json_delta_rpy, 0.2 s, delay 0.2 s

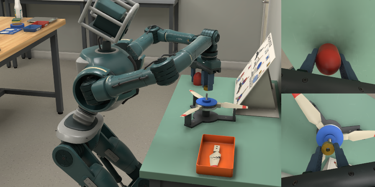R 463 -10 144, 0 0 -100, -62 79 0, 28. L 379 389 19, 1 0 -100, 87 -49 1, 49. Base. Camera 613 -1713 791, -23 90 -37, 97 24 -1

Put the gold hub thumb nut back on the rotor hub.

{"right": {"position": {"x": -0.3, "y": 0.3, "z": -0.3}, "grip": 0.00}, "left": {"grip": 0.36}}
